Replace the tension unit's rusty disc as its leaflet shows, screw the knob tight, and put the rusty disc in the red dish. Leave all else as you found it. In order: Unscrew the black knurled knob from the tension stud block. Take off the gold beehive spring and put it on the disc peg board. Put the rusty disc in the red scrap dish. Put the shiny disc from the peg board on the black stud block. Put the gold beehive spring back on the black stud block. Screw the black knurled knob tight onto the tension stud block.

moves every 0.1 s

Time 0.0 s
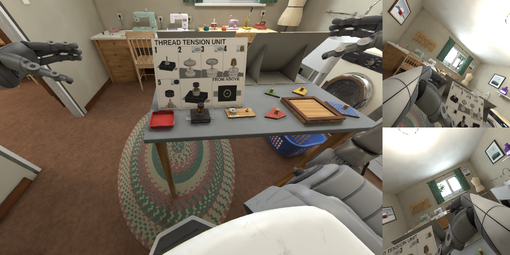C545 R600522359423526559547460579103t509490633i525612635m507613635r489613631e625607309 L423532339592521534528526408104t509510633i525388635m507387635r489387631e364592246 E475546

R501502502 L501501502
B499498495
B495493484
B489486469
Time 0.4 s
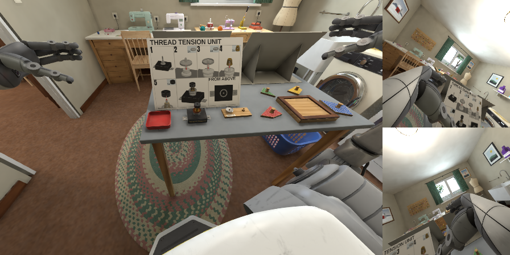C545 R601521359423526559547459579103t509490633i525612635m507613635r489613631e625608310 L424532339592521534528526408104t509510633i525388635m507387635r489387631e364592244 E475546

L504500501 B484480454
B480476442
B478472435
B476471431
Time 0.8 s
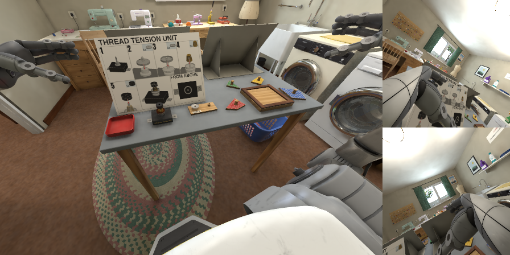C546 R599522356423525559547460579103t509490633i525612635m507613635r489613631e619606307 L422532336592522533528526407104t509510633i525388635m507387635r489387631e358591236 E475546

B476471431
B478473434
B482477443
B486481455
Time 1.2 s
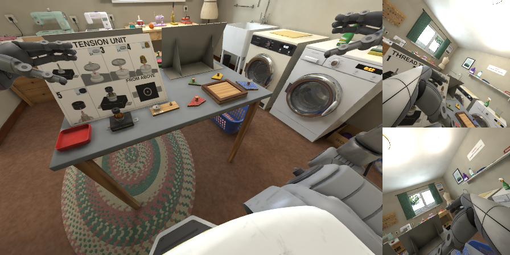C546 R599521356423526559547460579103t509490633i525612635m507613635r489613631e622605307 L421532336592521533528526407104t509510633i525388635m507387635r489387631e360592237 E475546

B490487470
B494494486
hold
hold
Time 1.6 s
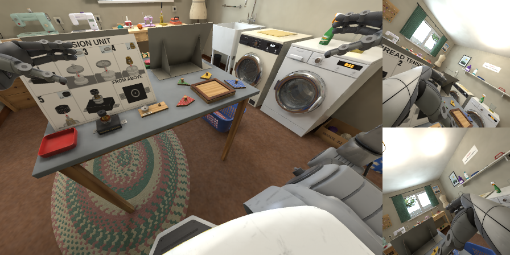C546 R599521356423526559547460579103t509490633i525612635m507613635r489613631e625605305 L422532336592521534528526408104t509510633i525388635m507387635r489387631e362592240 E475546

hold
hold
hold
R499499498
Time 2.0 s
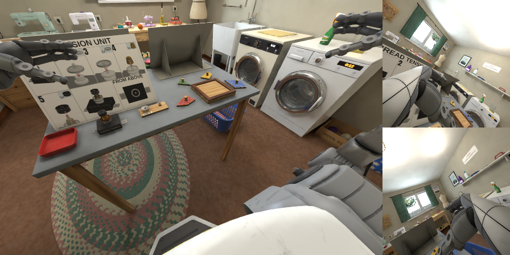C546 R599521356423526559547460579103t509490633i525612635m507613635r489613631e625606305 L422532336592521534528526408104t509510633i525388635m507387635r489387631e362591240 E475546

hold
hold
hold
E506500
E527500
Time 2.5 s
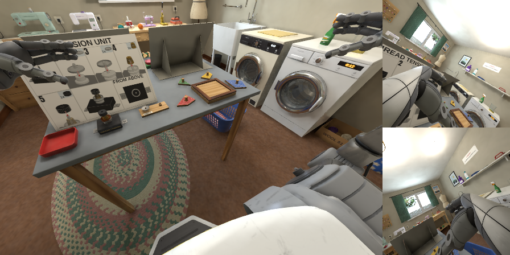C546 R600522355423526559547460579103t509490633i525612635m507613635r489613631e625606304 L422532336592521533527526407104t509510633i525388635m507387635r489387631e362591240 E475546

E558500
E586500
E598500
E588500
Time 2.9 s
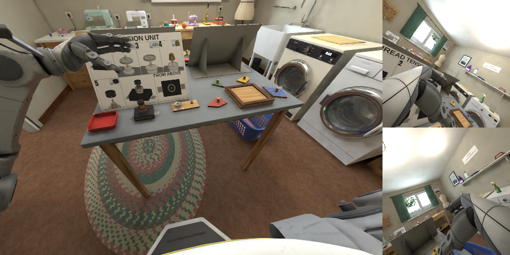C546 R633522320445526579568460561103t509490633i525612635m507613635r489613631e642606264 L458532356598521504498526403104t509510633i525388635m507387635r489387631e371591282 E493546

E559500
hold
hold
hold
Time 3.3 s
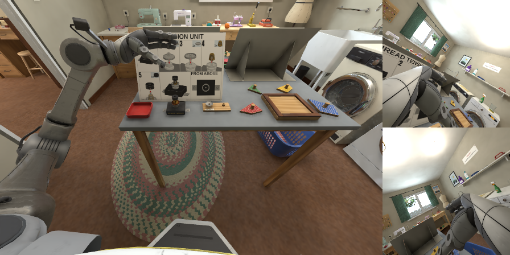C546 R648522293462526589579460546103t509490633i525612635m507613635r489613631e645606236 L484532362597521484479526406104t509510633i525388635m507387635r489387631e384591308 E504546

hold
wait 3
Li499500500m500505500r500501500
Li496500500m499530495r499519501
Li494500500m499557473r499551488
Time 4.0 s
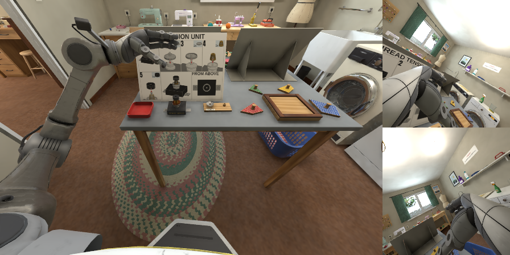C546 R648522292462526589579460545103t509490633i525612635m507613635r489613631e645606235 L484532362596521484479526406102t509510633i523387635m506397635r488392632e385591308 E505546

Li493500500m500555455r500566456
Lm501532453r501547446
Lm500510472r502518459
Lm501502490r501502483
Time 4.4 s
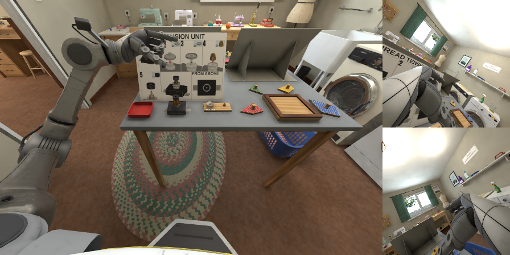C546 R648522292462526589579460545103t509490633i525612635m507613635r489613631e645606235 L484532362596521484479526406074t509510633i517388634m506452584r489457580e384591308 E505546

Lm500500497r501501493
Lr500499495
hold
Ri498500500m499486499r500495501
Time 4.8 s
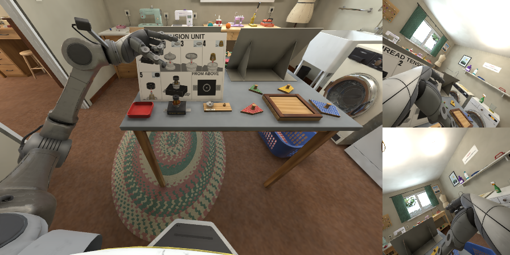C546 R648522292462526589579460545103t509490633i525612635m507613635r489613631e645606235 L484532362596521484479526406074t509510633i517388634m506452581r489457572e384591308 E505546

Ri495500500m498458489r499471498
Ri493500500m499440463r499437474
Ri494500499m501453449r501439447
Rm502478459r505467447
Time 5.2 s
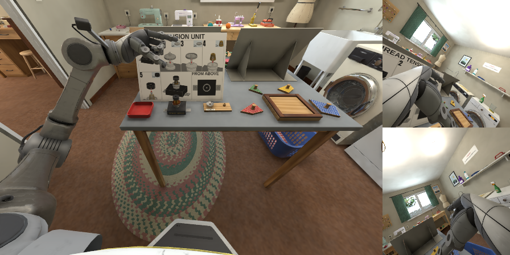C546 R648522292462526589579460545075t509490633i518611635m505552600r487551606e645606235 L484532362596521484479526406074t509510633i517388634m506452581r489457572e385591308 E505546

Rm501495481r502494469
Rm501499494r499498491
Rm500500498r500499495
hold
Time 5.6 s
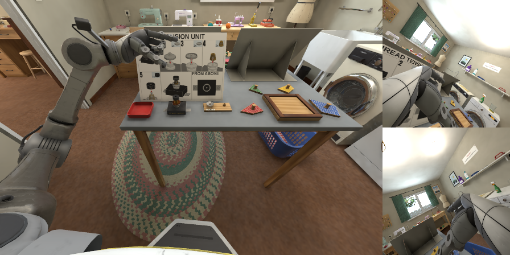C546 R648522292462526589579460545071t509490633i517608636m507547580r489543574e645606235 L484532362596521484479526406074t509510633i517388634m506452581r489457572e385591308 E505546

hold
hold
L498503501501500506500t501497501i500506502
L497508502502500513500t501493501i500510502
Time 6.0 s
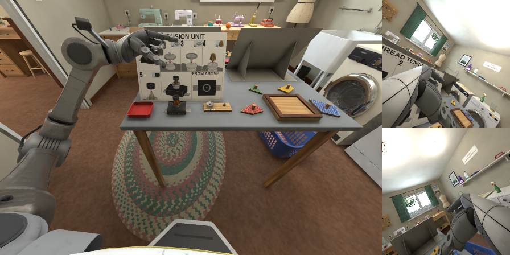C546 R648522292462526589579460545071t509490633i517608636m507547580r489544571e645606235 L484533363596524484478526406073t509510633i517389634m506452581r489457572e384590309 E505546

L496512504504500520500t502490501i500512501
L496516505505500525500t502490500i500511500
L496519506505500529500t502491499i500509499
L496521507506500532500t502491500i500509500
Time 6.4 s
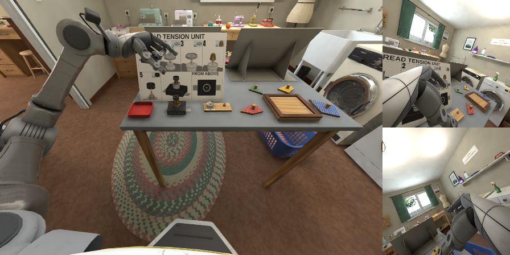C546 R648521292462526589579460545071t509490633i517608636m507547580r489544571e645606235 L482541365581557486469522407053t511497634i517404636m506452581r489457572e380575311 E505546

L497521506506500534500t502490500i500510500
L497522506506500534500t502490500i500506500
L498523506507500533500t502490500i500504500
L499524505507500532500t501497500i500504500
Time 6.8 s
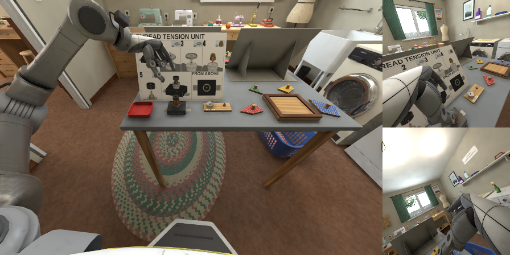C546 R648522292462526589580460545071t509490633i517608636m507547580r489544571e645606235 L480553369543590492460511409036t513485634i517413636m506452581r489457572e382557317 E505546

L500522503506500530500t500498500
L500519501505499526500t500499500
L500514500504499520500
L501509500503500514500t499500500i500503500
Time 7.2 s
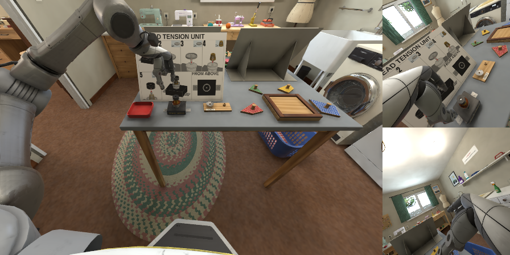C546 R648522292462526589580460545071t509490633i517608636m507547580r489544571e645606235 L478563370506600499458502409032t513483634i517416636m506452581r489457572e389547322 E505546

L500504500t500492499i500511498m500501498r500500498
L499501499t500499500i499500500m500501500r500500499
L499500499500500500500r500500501
Lr500500501
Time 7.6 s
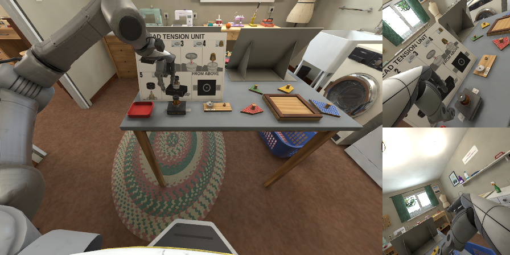C546 R648521292462526589579460545071t509490633i517608636m507547580r489544571e645606235 L478564371500600500458500409028t514480634i516419635m506454580r489457571e391546323 E505546

Li500498500
L499499499
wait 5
L498499498
hold
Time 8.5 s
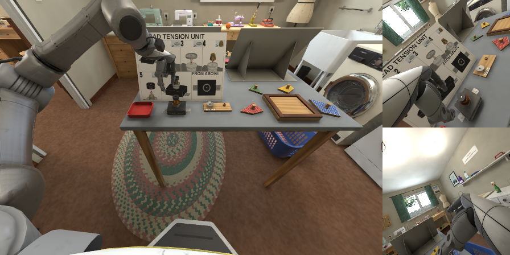C546 R648522292462526589579460545071t509490633i517608636m507547580r489544571e645606235 L478564370500600500458500409030t513482634i516417635m506454581r489457571e390546323 E505546

hold
hold
L505508499t501496500i500504500
L511517499t501495500i500505500
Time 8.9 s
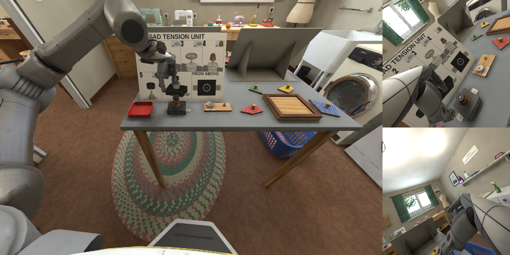C546 R648521292462526589579460545071t509490633i517608636m507547580r489544571e645606235 L480567370500600500458500409028t514480634i516419635m506454581r489457571e391546324 E505546

L514525500i500505500
L512528500t500499500i500501500
L507524499t501491498i501510498m500499498r500500499
L502517499t500501500i500502500m500499500r499500500
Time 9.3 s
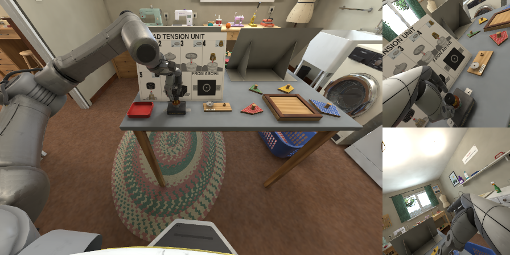C546 R648522292462526589579460546071t509490633i517608636m507547580r489544571e645606235 L485577370500600500458500409018t515473633i517426635m506453579r489457571e393552325 E505546

L499509499t500499500i500502500r500500501e501509500
Lt500491499i501509498m500500499r500500498
Lt500500501i499499500m500500501r501500500
hold
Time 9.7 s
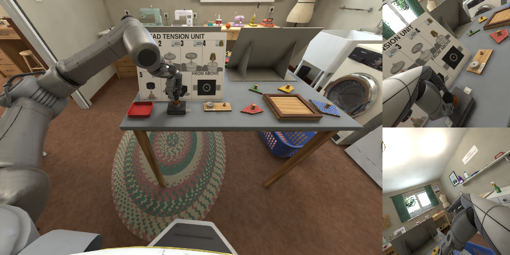C546 R648521292462526589579460546071t509490633i517608636m507547580r489544571e645605235 L484579371500600500458500409016t515471634i517426635m507453580r489457570e393554325 E505546

Lt499506501i499495501m500500501r500500501
hold
Li500499500
L499499499
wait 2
Lt501498500i500501500
Lt501494500i500505500
L500499500500499500500
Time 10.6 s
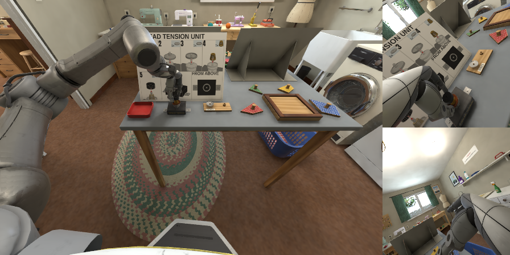C546 R648521292462526589579460545071t509490633i517608636m507547580r489544571e645605235 L484579371500600500458500409019t515473634i516424635m507453580r489457571e393554325 E505546

Lt501495500i500505500
L500500499500499500500t501496500i500505500
L499500499500497500500t500501500i500505500
L499499499500491500500t500497499i500503499
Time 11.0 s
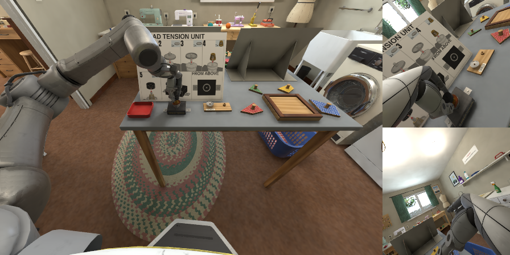C546 R648521292462526589579460545071t509490633i517608636m507547580r489544571e645605235 L485579371500600500461500408013t515470634i516428636m507453580r489457571e394553326 E505546

L500499499500482500500t501491497i501509497m500500498r500500498
L500499499500467500500t501484496i502515495m500500496r500500497
L500499499500454501500t501484495i502516495r500500497e532473516
L500499498500448501500t501484496m500500497r500500497e539454515
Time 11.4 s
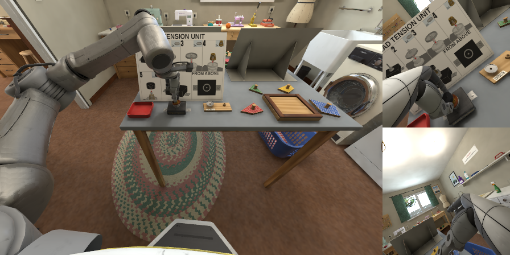C546 R648521292462526589579460545071t509490633i517608636m507547580r489544571e645606235 L485579371501600499506499400011t516468634i517430635m507453577r489457568e402547330 E505546

L500499498501447501500t501485496m500500497r500500497e542444511
L499498499500447501500t501485496m500500497r500500497e548447508
L499498499500446501500t501486496m500500497r500499497e550454505
L499499499500446502500t501485496m500500497r500499497e550458501
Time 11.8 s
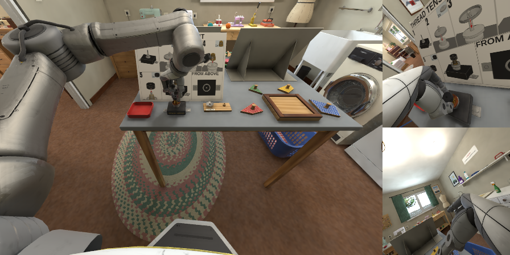C546 R648522292462526589580460545071t509490633i517608636m507547580r489544571e645606235 L485579371501600500576499435010t516467634i516430635m507453573r489456565e420525334 E505546

L499498499500446501500t501485496m500500497r500499497e547464498
L498498499500446501500t501485496m500500497r500499497e544472497
L498499499499447501500t501485495m500500497e540479496
L498498499500447500500t501484495m500499498r500499499e535484496
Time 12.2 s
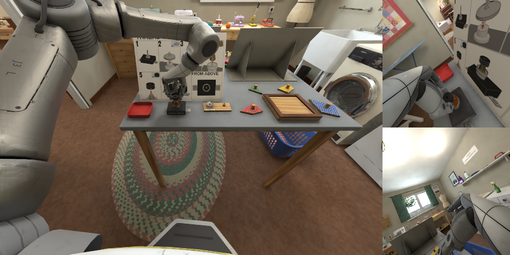C546 R648522292462526589580460545071t509490633i517608636m507547580r489544571e645605235 L484579370500600500599500511011t515468634i517431635m507453569r489455561e438512332 E505546

L498498499500447500500t501484495m500499498r500499499e525494498
L498498499500447499500t501484495m500499499
L499498499500448499500t501483495
L498499499500448499500t501483495e488519508
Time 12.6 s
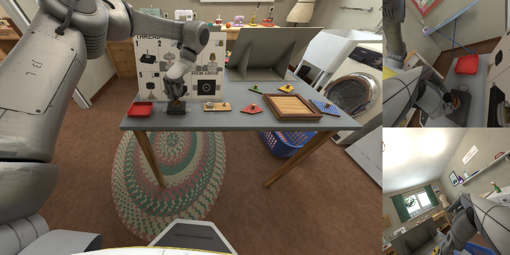C546 R648521292462526589579460545071t509490633i517608636m507547580r489544571e645605235 L485579371500600500561500579011t515468634i517431635m507452568r489454560e443514333 E505546

L498499499500447499500t501484495
L498499499500447499500t501484495
L498499499500447499500t501484495e464505497
L498499499500447498500t501484495
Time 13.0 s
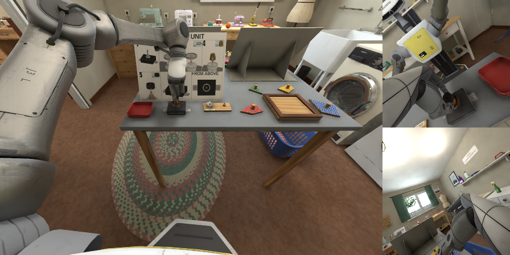C546 R648522292462526589579460546071t509490633i517608636m507547580r489544571e645605235 L485579371498600500485499599011t516468634i516430635m507452568r489454560e431517333 E505546

L498499499500447498500t501484496
L498499499500447498500t501484496
L498498499501446498500t500484496e452486478
L498498498501446498500t500484495
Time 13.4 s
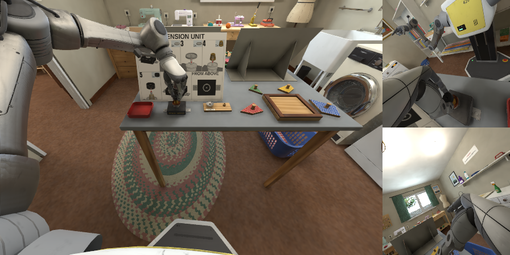C546 R648522292462525589579460546071t509490633i517608636m507547580r489544571e645606235 L485579371498600500418499558011t516468634i516430635m507452568r489454560e412513326 E505546

L498499498501448498500t500485495
L498499499501458498500t500484495
L499498498501470498500t500485495
L499499498502484498500t500485496
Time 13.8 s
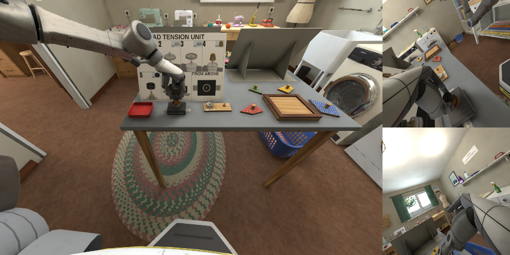C546 R648522292462525589579460545071t509490633i517608636m507547580r489544571e645606235 L485579371499600499400499497011t516468634i516430635m507452568r489454560e400506317 E505546

L499499499502495499500t500484496
L499498499t500485496
Lt500485495
Lt500485495
Lt500485495
Lt500485495
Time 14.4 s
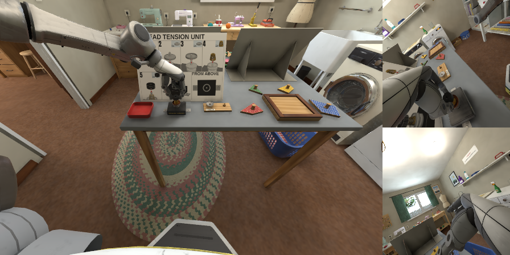C546 R648522292462526589579460545071t509490633i517608636m507547580r489544571e645606235 L485579371500600500400500493011t516468634i516430635m507452568r489454560e399505315 E505546

L499498499500500500500t500485496
Lt500485496
Lt500485496
Lt500484495
Lt500484495
Lt500492498i501508498
L499498499500501500500t500501500i500501500
L499498499500505500500i500499500
L499499499500510500500
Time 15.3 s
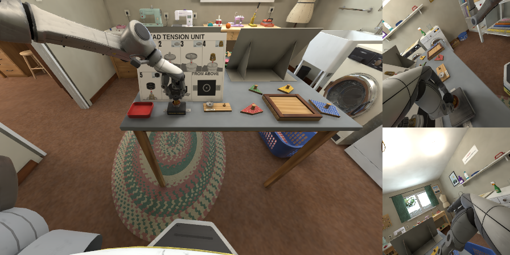C546 R648522292462526589579460545071t509490633i517608636m507547580r489544571e645606235 L485578371500600500400500498014t515470634i516428635m507452568r489454560e400505316 E505546

L499499499500519500500t500501500i500499500
L499500499500531500500e517515517
L499500499500541500500t499503500i500497500
L500500499500549500500
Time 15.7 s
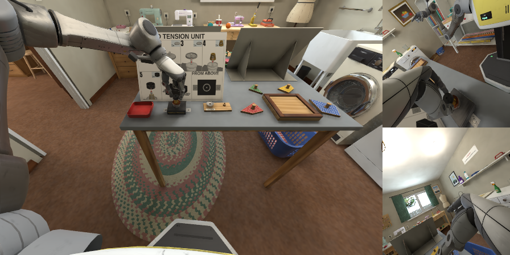C546 R648521292462526589579460545071t509490633i517608636m507547580r489544571e645605235 L485578371501600501412500547017t515471634i516426635m507452568r489454560e406511322 E505546

L499500499499553501500m500501502r500501502
L499500499499555501500t500502500m500501506r500501506e553514524
L500500499500555501500m500501506r500503507
L500499499500554502500m500500507r500502507
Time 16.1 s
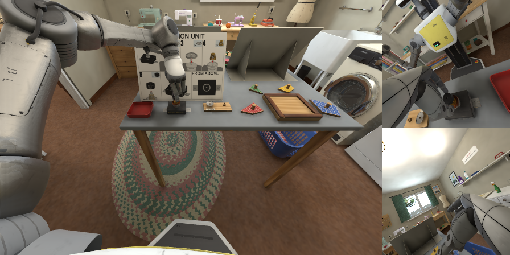C546 R648521292462526589580460545071t509490633i517608636m507547580r489544571e645605235 L484578371502600501474500597019t515474634i516424635m507453573r489456566e424517332 E505546

L500499499500554502500m500500503r500501505
L500499498500554502500m500500502r500500504
L499500498501554502500m500500502e538483497
L499499499501554502500e532475492
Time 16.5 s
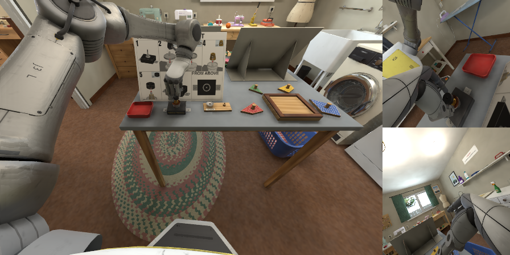C546 R648521292462526589580460545071t509490633i517608636m507547580r489544571e645605235 L485579371501600500552499585019t515474634i516424635m507453577r489457571e441515333 E505546

L499498499501554502500m500500502e526470488
L499499499500554501500m500500502e517469485
L499498499500554501500m500500502
L498498499501555501500m500500502
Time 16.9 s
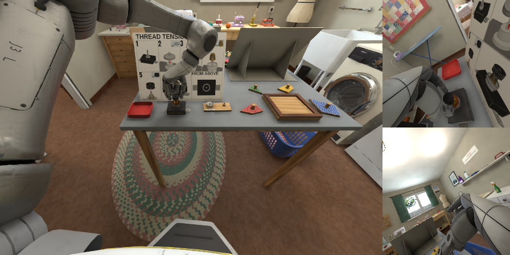C546 R648522292462526589579460545071t509490633i517608636m507547580r489544571e645605235 L484578371501600499598500520019t515474634i516424635m507453579r489457571e446502328 E505546

L498498499501554500500
L499499499501554500500
L499499499501555500500
L499498499501554500500
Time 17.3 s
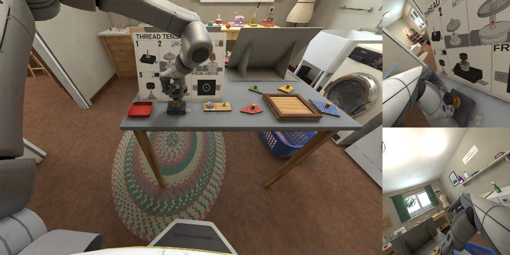C546 R648521292462525589579460546071t509490633i517608636m507547580r489544571e645605235 L484578371500600499581500442019t515474634i516424635m507453580r489457571e436494322 E505546

L499498499501554500500
L499499499501554499500
L498500499500554499500
L498500499500554499500e446514488
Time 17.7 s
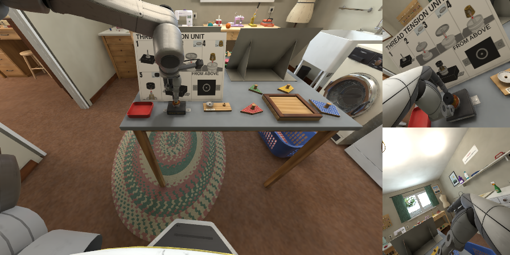C546 R648521292462525589579460546071t509490633i517608636m507547580r489544571e645605235 L485578371499600499514499401019t515474634i516424635m507453580r489457571e415495317 E505546

L499499499500553499500
L499499498500552499500
L498499499500547498500
L498499500500537497500
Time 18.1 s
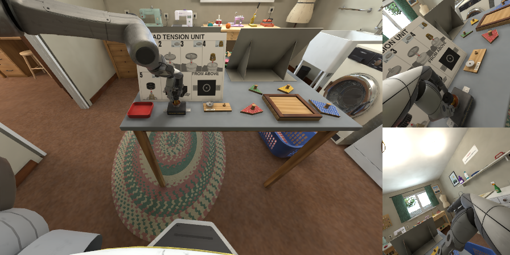C546 R648522292462526589579460546071t509490633i517608636m507547580r489544571e645606235 L485578371498600500444499417019t515474634i516424635m507453580r489457571e396505314 E505546

L499499500500526497500
L499499500500513498500
hold
hold
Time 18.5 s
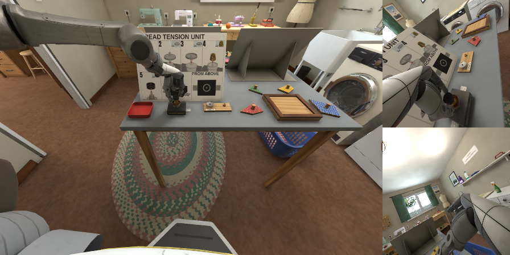C546 R648522292462526589579460546071t509490633i517608636m507547580r489544571e645606235 L485578371500600500431500428019t515474634i516424635m507453580r489457571e391512314 E505546

hold
L499500499
hold
L499500499
L499500499
hold
L500500499
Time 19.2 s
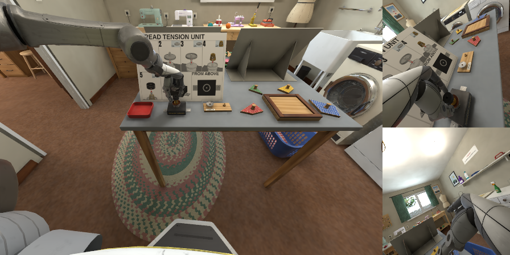C546 R648522292462526589579460545071t509490633i517608636m507547580r489544571e645606235 L485579371500600500431500428019t515474634i516424635m507453580r489457571e391512314 E505546

hold
hold
Lt501496500i500504500
hold
Lt501496500i500504500
